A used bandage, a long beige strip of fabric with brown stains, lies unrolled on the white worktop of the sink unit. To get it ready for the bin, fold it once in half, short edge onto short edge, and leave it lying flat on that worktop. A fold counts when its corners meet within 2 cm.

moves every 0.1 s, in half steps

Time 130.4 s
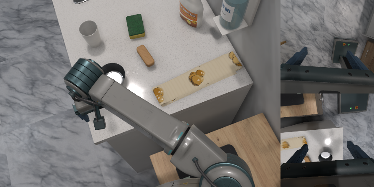C566 R455697321500600500406500465110e527654267 L255713274500600500594500535110e256604201

R500498498 L500498498
R502500500500506500500
R503502505500516500497
R506506517499536502500
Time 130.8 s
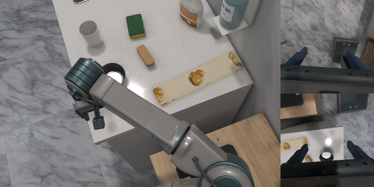C566 R456697322500600500404500470110e527655267 L255713274500600500594500535110e256604201

R512512532499558502493
R517522545497582503500
R521530555496598501497
R527536559496610499500
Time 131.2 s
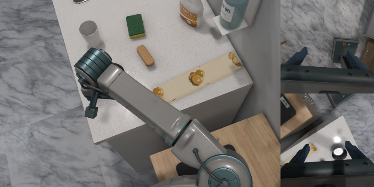C566 R458701330498600498402498519100e527656270 L255713274500600500594500535110e256604201

R531538558496614499496
R534540558495614497500
R538542555497614497497
R544546553496616493500
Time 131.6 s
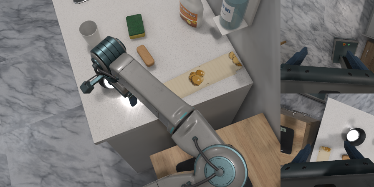C566 R465709340498600496437502577093e525656274 L255713274500600500594500535110e256604201

R545548551498616492497
R549552550498616490500
R552554547498614490496
R555556542500614490500
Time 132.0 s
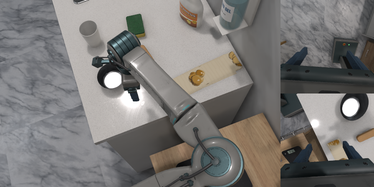C566 R473719349500600494502506600086e525658277 L255713274500600500594500535110e256604201

R559556539499614488497
R562558535501614485500
R567558531500614484500
R562554526503604485500
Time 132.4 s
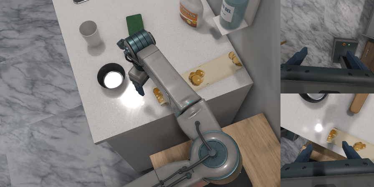C566 R484729356504600493565503576083e524661280 L255713274500600500594500535110e256604201

R556546519503588487497
R544532512503566489500
R530520505504544491500
R516510500502526493500
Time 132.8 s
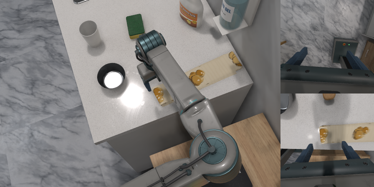C566 R492736359507599492589497545080e524664281 L255713274500600500594500535110e256604201

R506502499
hold
hold
hold
hold
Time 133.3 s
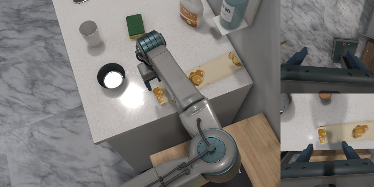C566 R492736359508599492590496543080e524664282 L255713274500600500594500535110e256604201

hold
hold
R498494492
hold
hold
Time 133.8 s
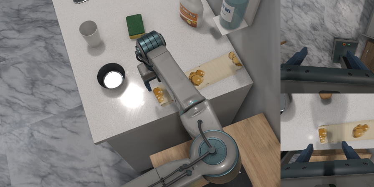C566 R492736358508599492590496543080e524665281 L255713274500600500594500535110e256604201

R501496496
hold
hold
R496510493500502500481
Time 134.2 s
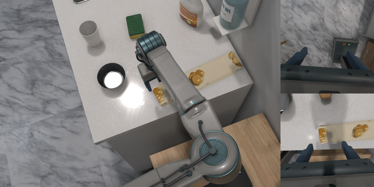C566 R492736358508599492590496543080e525665281 L255713274500600500594500535110e256604201

R493526489500502500466
R489548482
R489562480
R489568482
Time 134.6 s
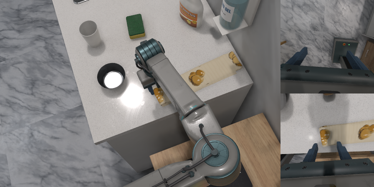C566 R490744356507599492591497542046e526671281 L255713274500600500594500535110e256604201

R492562483
R493546487
R493530489
hold
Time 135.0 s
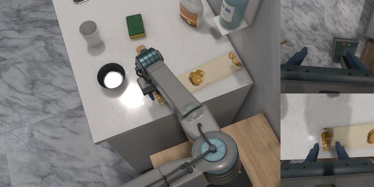C566 R489753355508599492591497542046e525672282 L255713274500600500594500535110e256604201

hold
hold
hold
R503502495500498500500
R504508491500492500500
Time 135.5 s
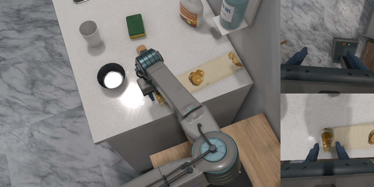C566 R489754354508599492590497543046e525672282 L255713274500600500594500535110e256604201

R506514490500488500500
R504518491
R502516493
R501512494
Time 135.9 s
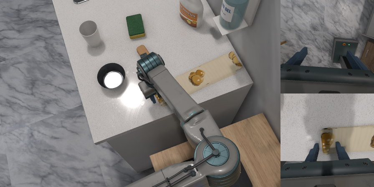C566 R490757354508599492588497547046e526677281 L255712274500600500594500535110e256604201

R499506496
R499504496
R500502498500500500491
R501502498
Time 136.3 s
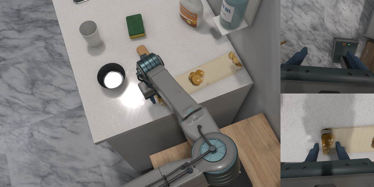C566 R490758354508599492588496547046e526674282 L255713274500600500594500535110e256604201

R503502497500500500482
hold
R503502497500500502485
R503502497
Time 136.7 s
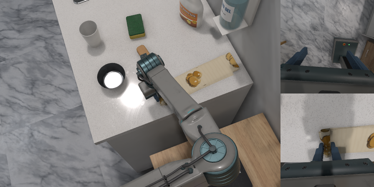C566 R490758354509599493588496547020e526674282 L255713274500600500594500535110e256604201

R503504497500500502490
R504504499
R503504497498500500494
R503504497498500500494
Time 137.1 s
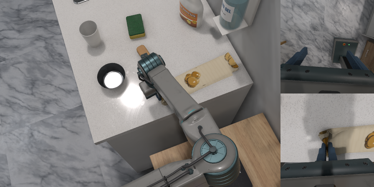C566 R491758354508599493588496547006e526675282 L255713274500600500594500535110e256604201

hold
hold
hold
R503504497500500500490
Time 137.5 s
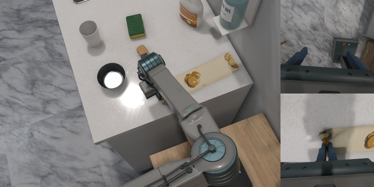C566 R491758354508599492588496547006e525674282 L255713274500600500594500535110e256604201

hold
hold
R501504496
hold
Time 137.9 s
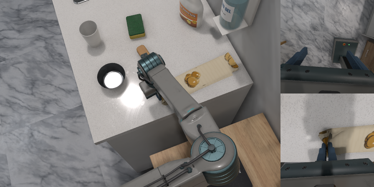C566 R491758354508599493588496547005e525673282 L255713274500600500594500535110e256604201

hold
hold
R499494494498500499500
R492480492494502493500
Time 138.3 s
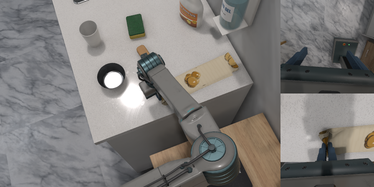C566 R491758354509599492588496547005e525673282 L255713274500600500594500535110e256604201

R482454486491502488500
R473426484489502482500
R468406479493500481500
R471398480500500482500
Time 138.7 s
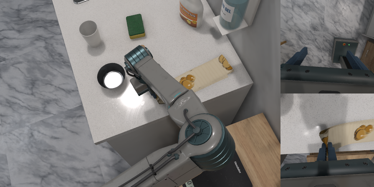C566 R486746352519597487588489547005e519657287 L255713275500600500594500535110e256604201

R480396484506500484500
R499398494510500481500
R527410510513500476500
R556428526516500472500
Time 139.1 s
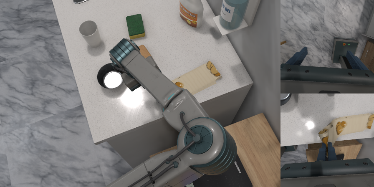C566 R487729352530595493586476546005e519650284 L255712274500600500594500535110e256604201

R577458539515500470500
R591486546515500470500
R596506549514500472500
R596516549513500476500
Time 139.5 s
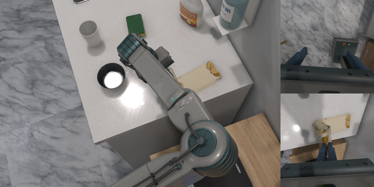C566 R502727360546589501580458543005e520653283 L255713274500600500594500535110e256604201

R594526547511500479500
R589534544510500483500
R580542541507500488500
R570544535506500490500
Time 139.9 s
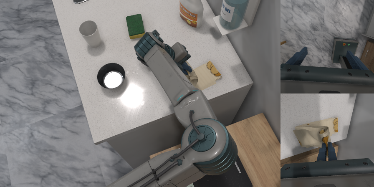C566 R516732367553585505576450540005e521657285 L255713274500600500594500535110e256604201

R551536525
R533526517
R516512506
hold
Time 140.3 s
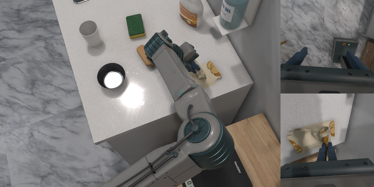C566 R523738371555583506575447540005e519657288 L255713275500600500594500535110e256604201

hold
hold
hold
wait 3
R512502497501500498500
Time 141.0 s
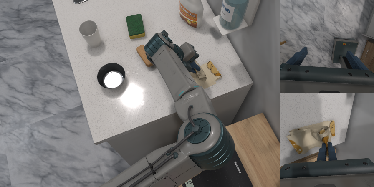C566 R523738371555583506575447540005e519658288 L255713274500600500594500535110e256604201

R524508496503500495500
R541522498504500493500
R549534500504500493500
R548548505
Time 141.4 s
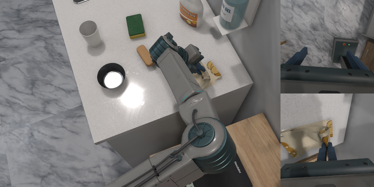C566 R529742371558581507573444539005e521662287 L255713274500600500594500535110e256604201

R540552505503500495500
R526542504
R513528503501500498525 L497500497
R504512501
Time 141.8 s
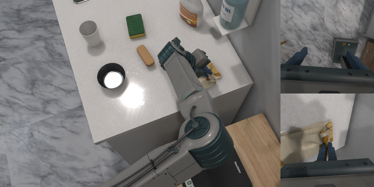C566 R535750373559580508572443538005e519662290 L255713275500600500594500535110e256604201

hold
hold
hold
hold
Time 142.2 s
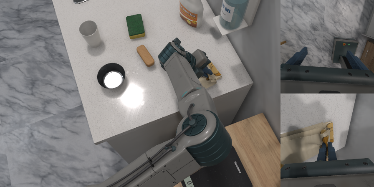C566 R535751373560580508572442538005e518662291 L255713274500600500594500535110e256604201

hold
hold
R500496498
R507496502
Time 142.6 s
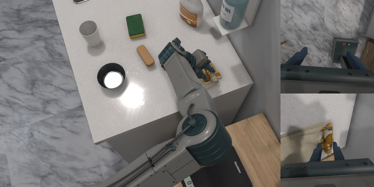C566 R535751373560580508572442538030e518662291 L255713274500600500594500535110e256604201

R518494506
R528488512
R535482516
R538480520
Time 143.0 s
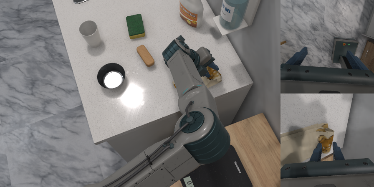C566 R539750375560580508572442538030e517661293 L255713274500600500594500535110e256604201

R537484518
R532500513
R523516509
R514528505
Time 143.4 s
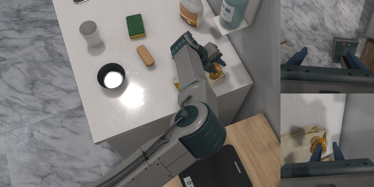C566 R545750378560580508572442538030e515660296 L255713274500600500594500535110e256604201

R507528502
R500518500
R499506496
hold
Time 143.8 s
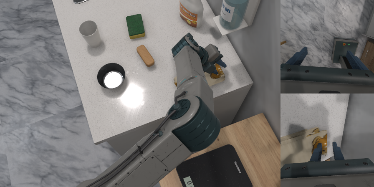C566 R546753379560580508572442538029e513660299 L255713274500600500594500535110e256604201

R499500496
R495486495
R485466489499500502500
R461446476499500504500
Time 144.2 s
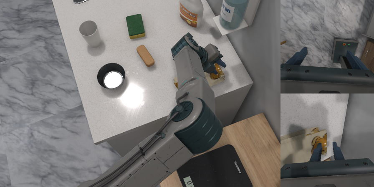C566 R545753379560580508572442538029e514660297 L255713274500600500594500535110e256604201

R435436462498500507500
R414448449496500509500
R402466443494500510500
R397488440493500512500
